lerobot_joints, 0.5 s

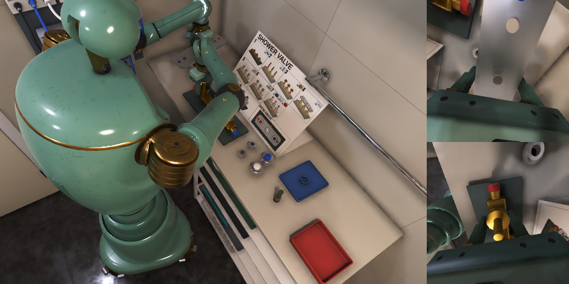R joints 82 -11 -90 55 -136 100 132, 494 98 868, 0 0 -100, 99 -10 0, 46. L joints 66 18 -34 59 88 -133 -113, 615 251 908, 0 0 -100, 0 100 0, 84. Torso joints 321. Base. Camera -110 -510 1762, 42 36 -84, 71 -70 6
{"right_j1.pos": 81.5, "right_j2.pos": -10.9, "right_j3.pos": -90.1, "right_j4.pos": 55.4, "right_j5.pos": -135.6, "right_j6.pos": 100.4, "right_j7.pos": 132.2, "right_grip.pos": 42, "left_j1.pos": 66.1, "left_j2.pos": 17.6, "left_j3.pos": -34.3, "left_j4.pos": 58.5, "left_j5.pos": 88.1, "left_j6.pos": -133.2, "left_j7.pos": -113.0, "left_grip.pos": 76, "t1.pos": 321.2, "forward.pos": 0.0, "left.pos": 0.0, "turn_left.pos": 0.0}

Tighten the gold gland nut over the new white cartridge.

{"right_j1.pos": 81.6, "right_j2.pos": -10.9, "right_j3.pos": -90.3, "right_j4.pos": 55.2, "right_j5.pos": -135.3, "right_j6.pos": 100.2, "right_j7.pos": 130.5, "right_grip.pos": 55, "left_j1.pos": 66.1, "left_j2.pos": 17.7, "left_j3.pos": -34.3, "left_j4.pos": 58.6, "left_j5.pos": 88.2, "left_j6.pos": -133.3, "left_j7.pos": -112.8, "left_grip.pos": 67, "t1.pos": 321.2, "forward.pos": 0.0, "left.pos": 0.0, "turn_left.pos": 0.0}
